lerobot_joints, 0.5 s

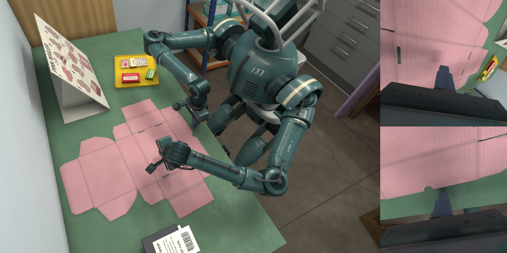R joints 93 18 -92 116 -88 87 -79, 327 -4 25, 0 0 -100, -5 -100 0, 0. L joints 70 32 -63 85 97 -78 44, 517 58 43, -3 -59 -81, -4 -81 59, 0. Torso joints 256. Base. Camera 734 489 823, -38 -49 -79, -84 54 7
{"right_j1.pos": 93.1, "right_j2.pos": 17.5, "right_j3.pos": -92.4, "right_j4.pos": 116.1, "right_j5.pos": -88.0, "right_j6.pos": 87.3, "right_j7.pos": -78.7, "right_grip.pos": 0, "left_j1.pos": 69.9, "left_j2.pos": 32.2, "left_j3.pos": -63.0, "left_j4.pos": 85.0, "left_j5.pos": 97.1, "left_j6.pos": -78.4, "left_j7.pos": 44.0, "left_grip.pos": 0, "t1.pos": 255.9, "forward.pos": 0.0, "left.pos": 0.0, "turn_left.pos": 0.0}

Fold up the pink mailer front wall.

{"right_j1.pos": 92.6, "right_j2.pos": 17.1, "right_j3.pos": -93.0, "right_j4.pos": 115.7, "right_j5.pos": -88.6, "right_j6.pos": 87.0, "right_j7.pos": -78.8, "right_grip.pos": 0, "left_j1.pos": 66.8, "left_j2.pos": 29.9, "left_j3.pos": -62.5, "left_j4.pos": 83.8, "left_j5.pos": 97.0, "left_j6.pos": -74.4, "left_j7.pos": 42.8, "left_grip.pos": 0, "t1.pos": 255.8, "forward.pos": -0.1, "left.pos": 0.0, "turn_left.pos": 0.0}
